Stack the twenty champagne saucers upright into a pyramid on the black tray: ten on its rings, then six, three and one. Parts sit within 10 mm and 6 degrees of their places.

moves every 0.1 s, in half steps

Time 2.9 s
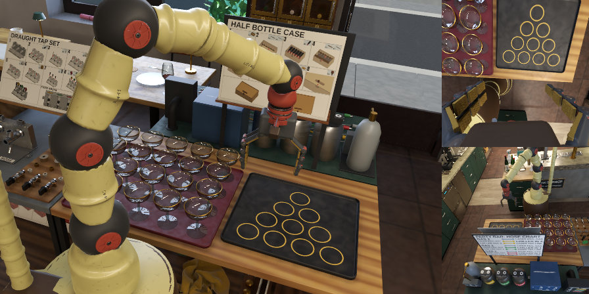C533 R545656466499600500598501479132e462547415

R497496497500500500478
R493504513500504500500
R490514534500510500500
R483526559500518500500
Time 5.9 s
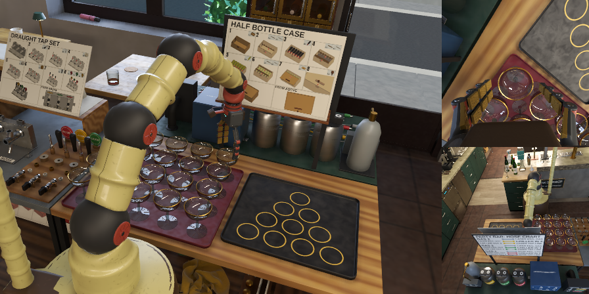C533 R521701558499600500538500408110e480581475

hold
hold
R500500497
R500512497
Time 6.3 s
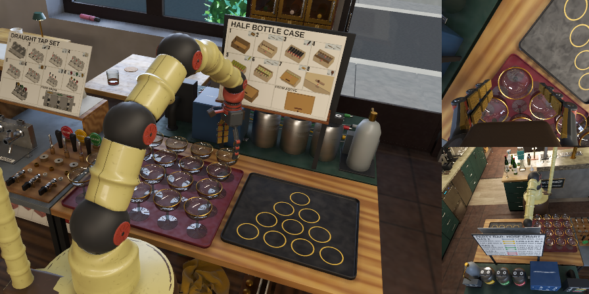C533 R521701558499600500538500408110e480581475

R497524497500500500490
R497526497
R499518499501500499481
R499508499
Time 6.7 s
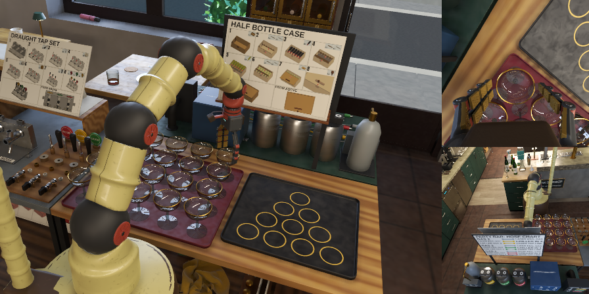C533 R521706558500600500538500408105e480583476

R497502497
hold
hold
R499496499500500500495
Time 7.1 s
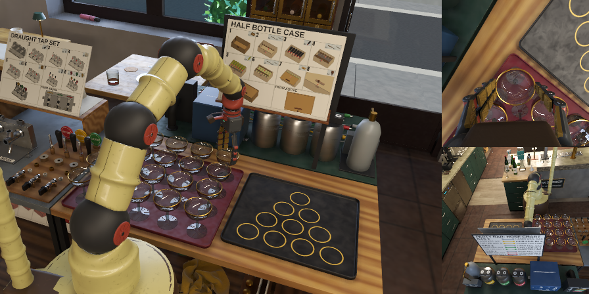C533 R521707558500600500538500408091e480583477

hold
hold
hold
R514478497
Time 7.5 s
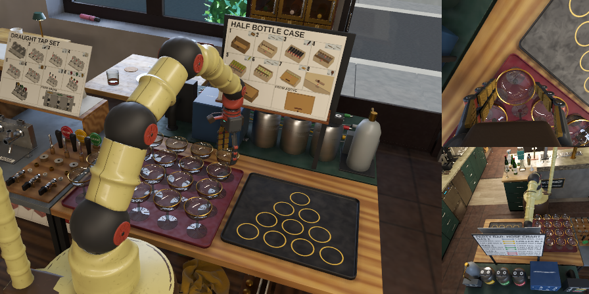C533 R521707558500600500538500408089e480583477

R531460493
R549448486
R561450473
R569460455
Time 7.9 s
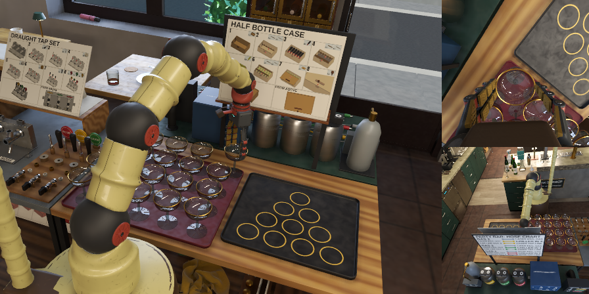C533 R529700556500600500538500408089e484581473

R573472440
R573482428
R572486420
R569494411
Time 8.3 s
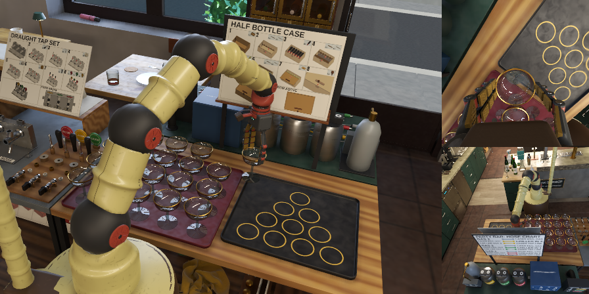C533 R547695542499600501538501408089e490578465

R566496409
R566496409
R565498407
R566500406
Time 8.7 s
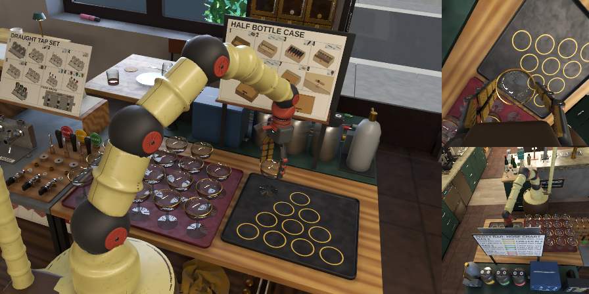C533 R561695523499600501538501408089e496575456

R565500405
R562502405
R563502406
R563502406
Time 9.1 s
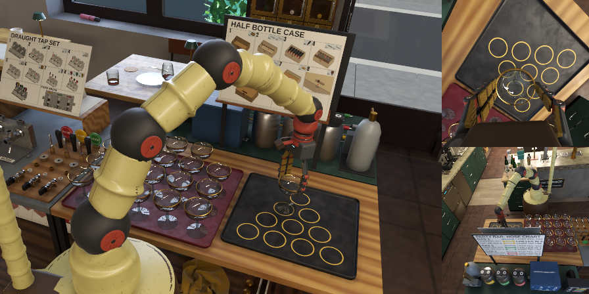C533 R576696503499600501538501408089e503575447

R563502406
R563502406
R563504406
R561504409
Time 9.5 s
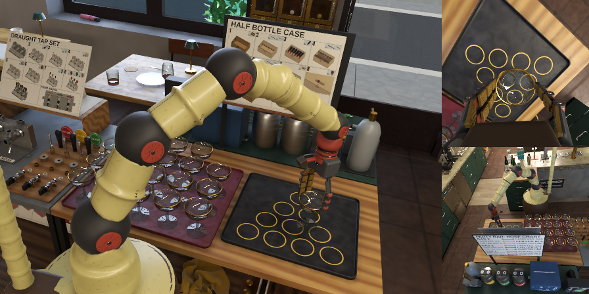C533 R590698483499600501538501408089e510576439

R558508412
R554508419
R549510428
R538510442
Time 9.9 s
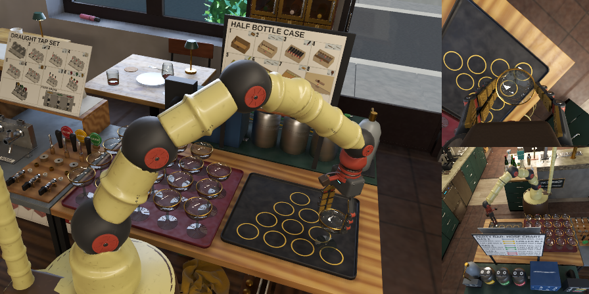C533 R603701466499600501538501408089e517580432

R527506457
R513502477
R503496491
hold
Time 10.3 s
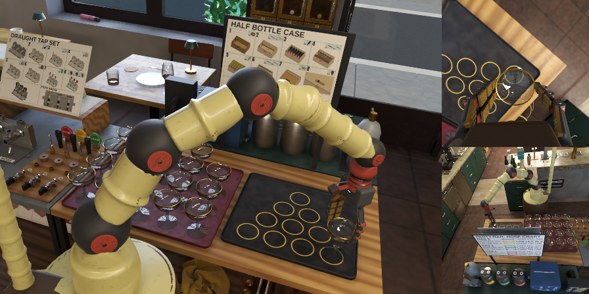C533 R607702460499600501538501408089e520581430

hold
hold
hold
R497506500
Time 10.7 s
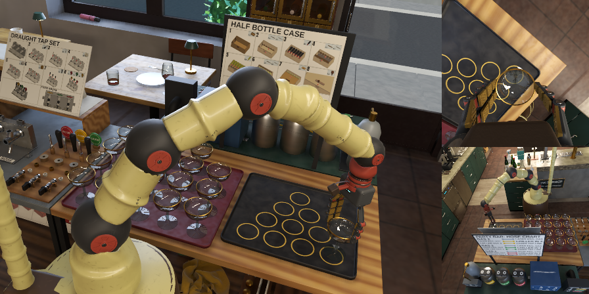C533 R607702460499600500538501408089e520581430

R496516502
R496518502
R499512501
R499506499
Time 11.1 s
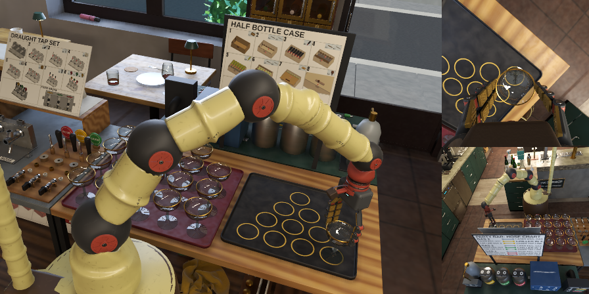C533 R607707461499600500538501408089e521583430

R497502497
hold
hold
R497500497500500500514
R497500497500500500511
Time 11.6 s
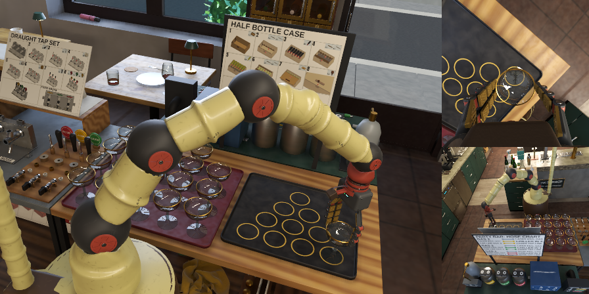C533 R607707461500600501538501408089e521583430

hold
hold
hold
hold
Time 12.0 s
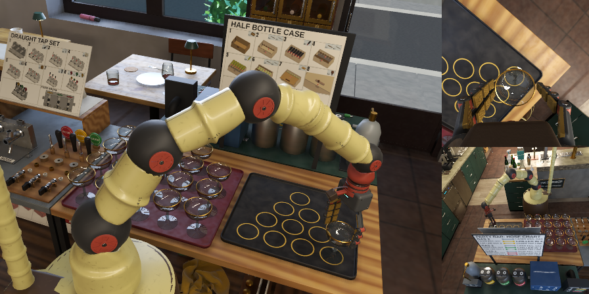C533 R607707461499600500538501408100e521584430

hold
hold
R497496500
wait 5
R496494499
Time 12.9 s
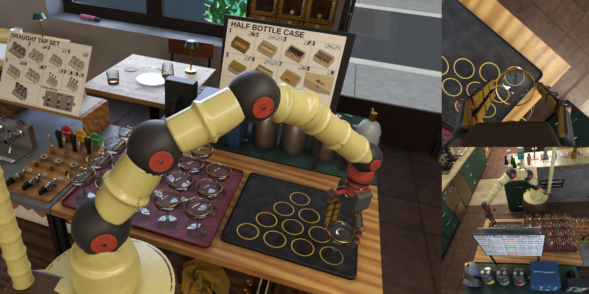C533 R607707461499600500538501408100e521584431

hold
R497496497
hold
R496494499
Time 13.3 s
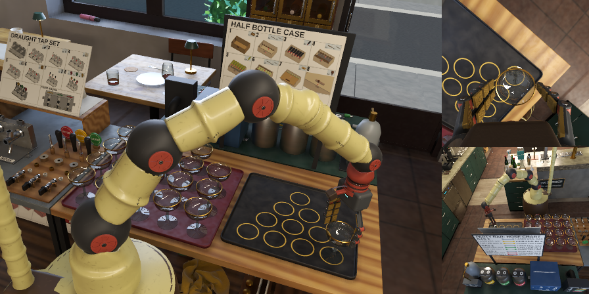C533 R607707461500600500538501408100e521583430

R486476503
R472456509500500500510
R455448521
R443452534
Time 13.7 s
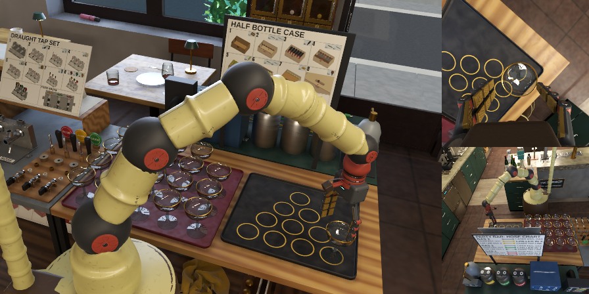C533 R602700463500600501538501408101e516578430

R432464549
R424474558
R414482562
R410488564
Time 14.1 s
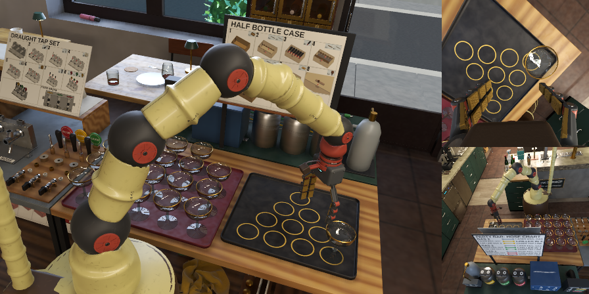C533 R586695475500600500538500408110e505571434

R407492567
R409494568
R407498569
R407500569
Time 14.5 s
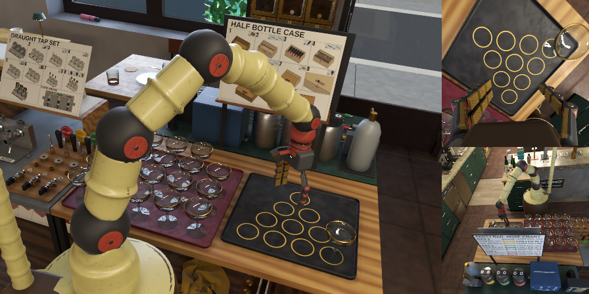C533 R567694490500600500538500408110e495567439

R407500569
R409500568
R409502568
R410504569
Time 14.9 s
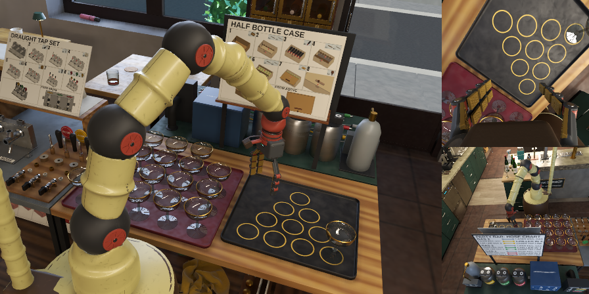C533 R550695502500600500538499408110e486565444

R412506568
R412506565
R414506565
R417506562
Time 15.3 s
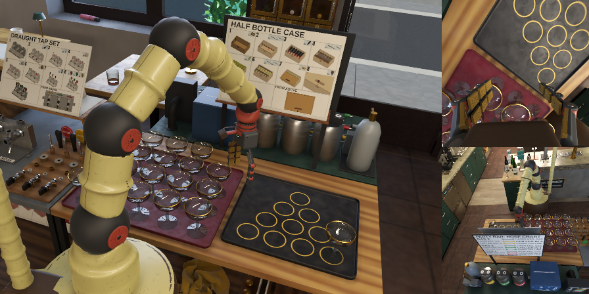C533 R529697519500600499538499408110e479565451

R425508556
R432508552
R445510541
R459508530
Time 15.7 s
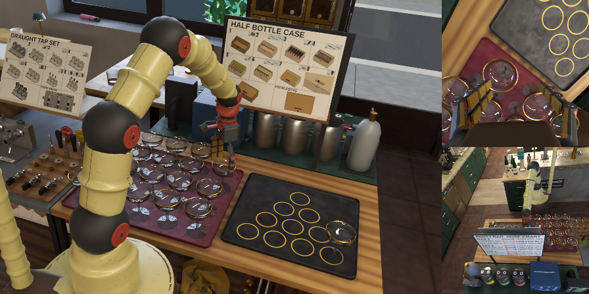C533 R515700530500600499538499408110e473567457

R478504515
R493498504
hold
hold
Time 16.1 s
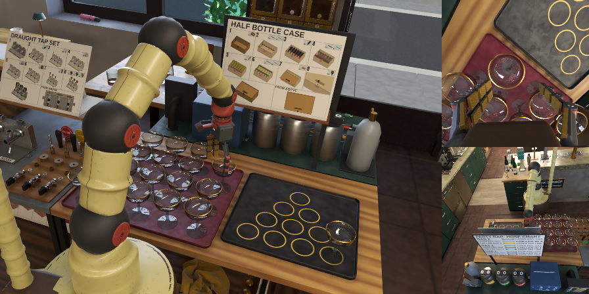C533 R512701532500600500538500408110e473567458

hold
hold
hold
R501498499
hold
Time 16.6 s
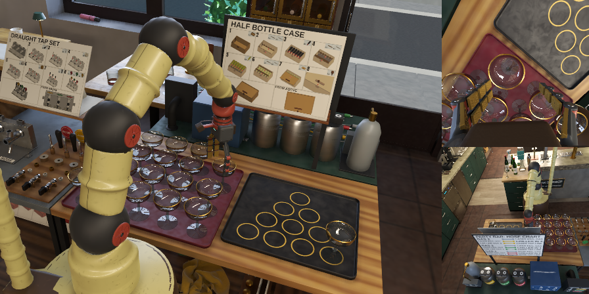C533 R512701532500600500538500408110e473567458

hold
hold
R507496512
R518496528
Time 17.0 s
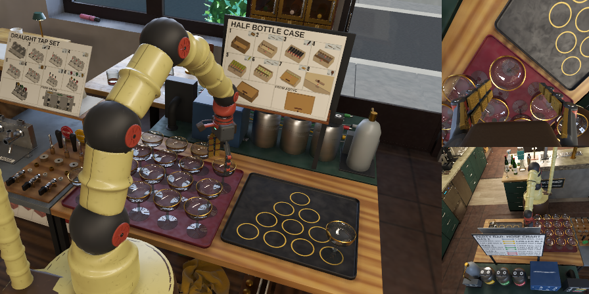C533 R513701534500600500538500408110e473568459

R525496537
R524496533
R513496518500500500500
R504496504
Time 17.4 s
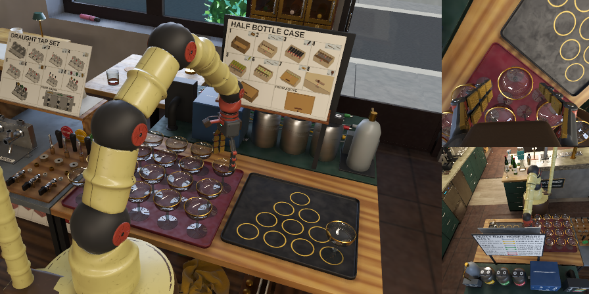C533 R518701540499600499538500408110e476572463

hold
hold
hold
hold
